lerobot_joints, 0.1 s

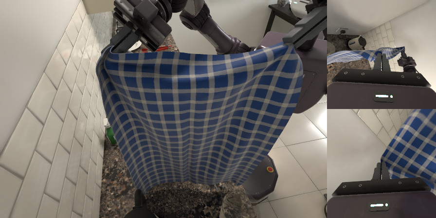R joints 147 34 -108 60 -60 -4 80, 698 -297 1567, 96 -8 -26, -10 78 -62, 3. L joints 152 19 -86 75 -73 12 17, 515 -27 1569, 81 -42 -41, 11 -58 80, 2. Torso joints 755. Camera 884 -23 1733, -53 -45 -72, -58 81 -9
{"right_j1.pos": 147.2, "right_j2.pos": 34.0, "right_j3.pos": -108.4, "right_j4.pos": 60.4, "right_j5.pos": -60.5, "right_j6.pos": -3.8, "right_j7.pos": 80.3, "right_grip.pos": 2, "left_j1.pos": 151.9, "left_j2.pos": 19.5, "left_j3.pos": -85.6, "left_j4.pos": 75.1, "left_j5.pos": -73.0, "left_j6.pos": 11.6, "left_j7.pos": 17.4, "left_grip.pos": 2, "t1.pos": 755.4}

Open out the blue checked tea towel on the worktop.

{"right_j1.pos": 150.2, "right_j2.pos": 40.1, "right_j3.pos": -110.1, "right_j4.pos": 69.7, "right_j5.pos": -61.8, "right_j6.pos": -5.3, "right_j7.pos": 82.0, "right_grip.pos": 5, "left_j1.pos": 149.1, "left_j2.pos": 22.6, "left_j3.pos": -81.3, "left_j4.pos": 81.6, "left_j5.pos": -72.0, "left_j6.pos": 12.4, "left_j7.pos": 23.7, "left_grip.pos": 1, "t1.pos": 755.5}
